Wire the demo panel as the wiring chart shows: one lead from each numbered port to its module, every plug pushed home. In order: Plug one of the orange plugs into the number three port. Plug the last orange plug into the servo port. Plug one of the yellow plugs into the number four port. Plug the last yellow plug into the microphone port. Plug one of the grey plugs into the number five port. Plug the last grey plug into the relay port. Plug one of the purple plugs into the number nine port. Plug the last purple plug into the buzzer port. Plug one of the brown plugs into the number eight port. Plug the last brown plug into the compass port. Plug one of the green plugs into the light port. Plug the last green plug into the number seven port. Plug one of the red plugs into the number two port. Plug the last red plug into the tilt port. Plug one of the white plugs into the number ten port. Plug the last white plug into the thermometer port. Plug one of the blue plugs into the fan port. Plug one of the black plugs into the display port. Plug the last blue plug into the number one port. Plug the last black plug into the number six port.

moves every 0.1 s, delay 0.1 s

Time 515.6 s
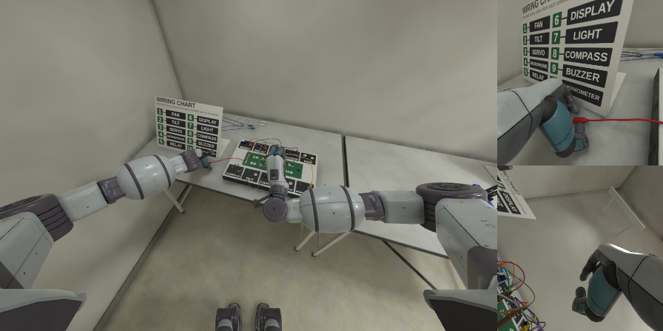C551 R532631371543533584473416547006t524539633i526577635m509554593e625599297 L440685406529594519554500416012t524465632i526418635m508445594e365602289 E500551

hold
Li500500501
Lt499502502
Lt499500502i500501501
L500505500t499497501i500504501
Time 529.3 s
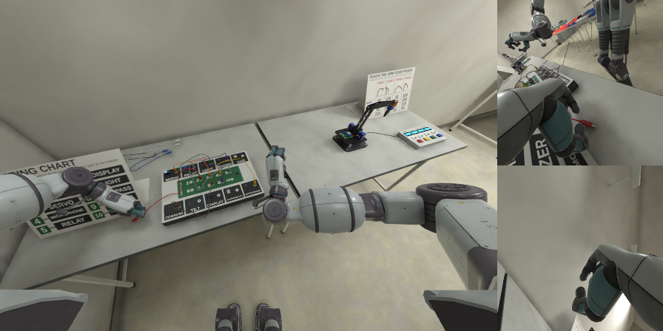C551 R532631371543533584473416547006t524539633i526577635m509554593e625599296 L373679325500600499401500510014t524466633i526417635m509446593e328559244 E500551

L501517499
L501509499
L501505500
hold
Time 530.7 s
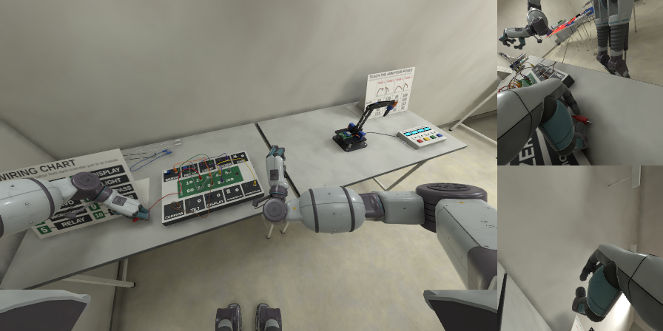C551 R531631371543533584473416547006t524539633i526577635m509554593e625599296 L374685325500600500401500511008t525462633i526421634m509446593e329563247 E500551

Li500504501
Lt499498500i500504501
Lt499497500i500504501
Lt500496500i500504501
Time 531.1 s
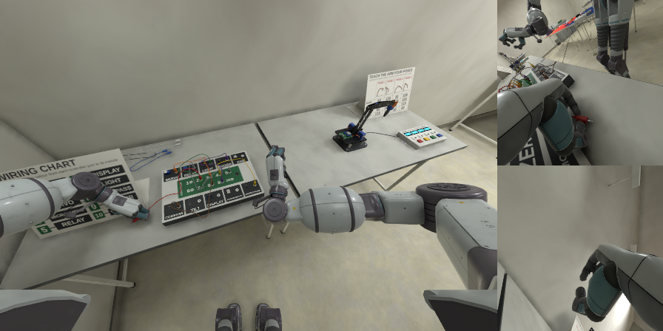C551 R531631371543533584473416547006t524539633i526577635m509554593e625599296 L374685325500600500401500511004t524460633i527426634m509446593e329563247 E500551

Lt500499500i500501501
Lt501498499i500501500m500500499
Lt501494497i501504498m500500496
Lt501491496i501507496
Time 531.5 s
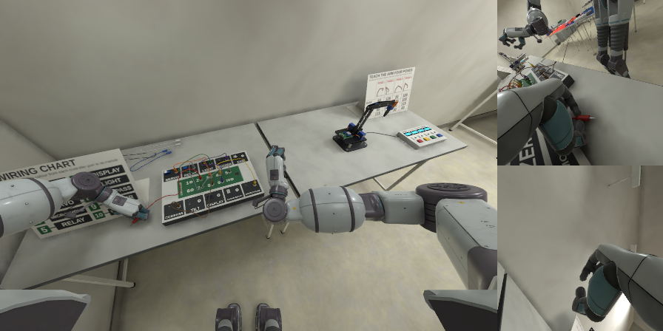C551 R531631371543533584473416547006t524539633i526577635m509554593e625599296 L374685325500600500401500511000t524458633i527429634m509446592e329563247 E500551

Lt501493497m500500496
Lt501492497i501508497m500500496
Lm500500496
Lm500500496
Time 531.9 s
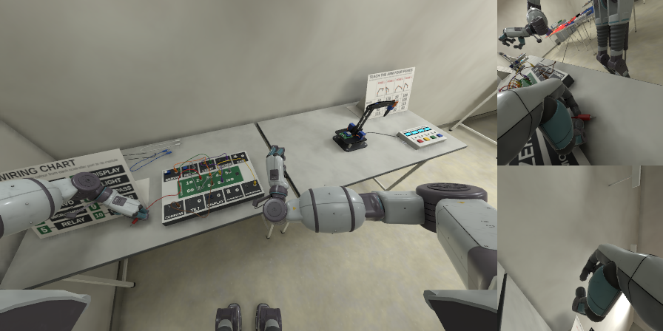C551 R531631371543533584473416547006t524539633i526577635m509554593e625599296 L374685325500600500401500511000t524456632i527430633m509446586e329563247 E500551

Lt501492497i501508497m500500496
L499499500t501491497m500500496
L499495500
L499489500t501492497i501508497m500499497
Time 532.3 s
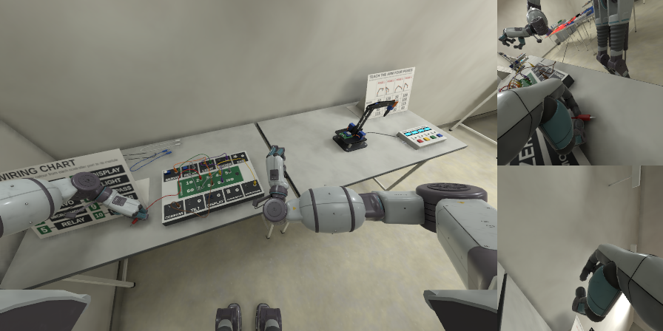C551 R532631371543533584473416547006t524539633i526577635m509554593e625599296 L374685325500600500401500511000t524456632i527430634m509446581e329563247 E500551

L500483500t501495498i501505498
L500479500t501496499i501504499m500499498
L500477500m500499499
L500480500
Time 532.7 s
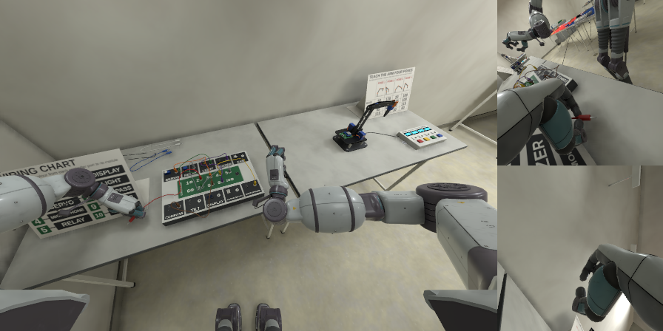C551 R532631371543533584473416547006t524539633i526577635m509554593e625599296 L374678325500600501401500511000t524456633i527430635m509445579e328560245 E500551

L500488500
L500494500
hold
hold
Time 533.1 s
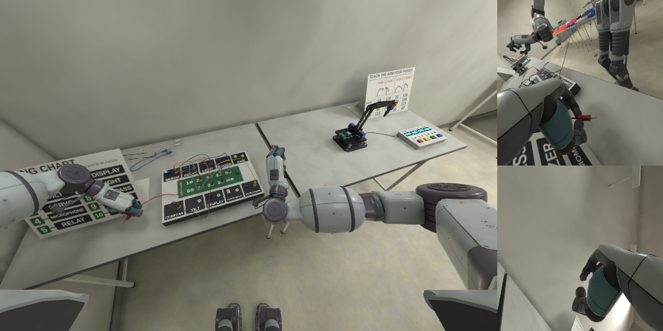C551 R532631371543533584473416547006t524539633i526577635m509554593e625599296 L374673325500600501401500511000t524456633i528430635m509444578e327557243 E500551

hold
R493501499499497498500 L505483501504495499500
R487501497498493496500 L510466502508491498500
R485500496498491495500 L513458503512488499500i501506498
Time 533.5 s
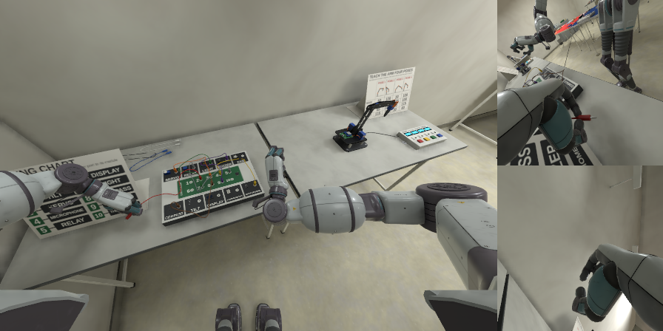C551 R530631370541533585470417547006t524539633i526577635m509554593e626599296 L375669325501600504400500507000t524456633i528430635m509444578e327555241 E500551

R487501496498491495500 L517464503513487499500t501494497i501507497
R488502497498490496500e506490503 L521471504514486499500t501492497
R489501499498490496500 L524478506514486499500t501491496i501508496
R489501500497490496500 L526485506513486499500t501490495i501509495
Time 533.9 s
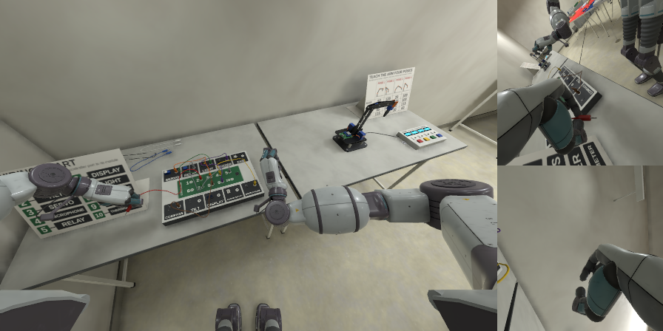C551 R524631369532533589459420544006t524539633i526577635m509554593e627596297 L382655328499598521401501489000t524456633i528430635m509444578e325542230 E500551

R490500499497490497500 L527489506513487499500t502489495i502510495
R492500499498491498500 L524493505511488500500t501489495
R494501498499493498500 L519495504509490501500
R494501499499494498500 L517496504509492501500
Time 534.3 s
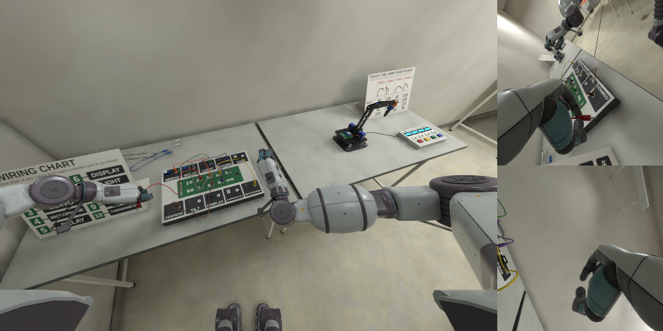C551 R519631369522534591450424541006t524539633i526577635m509554593e630592297 L392651331493593535404504471000t524455633i528431635m509444578e325537225 E500551

R495500500499494499500 L515497503507493501500e500502498
R497500500499495499500 L513499502505494500500
R498500500499496499500 L510498503505495500500t502491496i501509495
R497503499499497499500 L510501500504496500500t502492497i501508496
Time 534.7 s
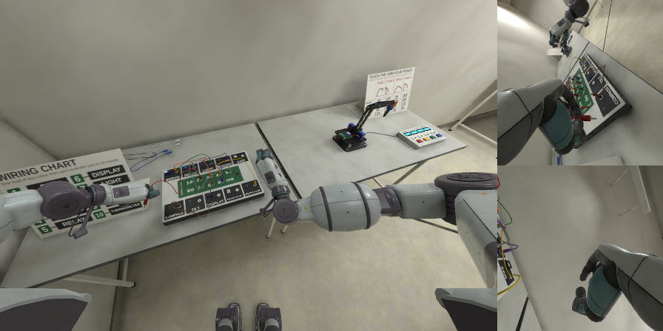C551 R518632369516534592445425538006t524539633i526577635m509554593e631589297 L397650333489590543407506463000t523455633i528431635m509444578e325538225 E500551

R497500500500497500500 L509499501504496501500t501493498i500507497
R497499499499497500500 L509499501504496501500t501495498i500505498
R497500499499496499500 L509499502504495501500
R496500499499495499500e503493503 L512499503505494501500
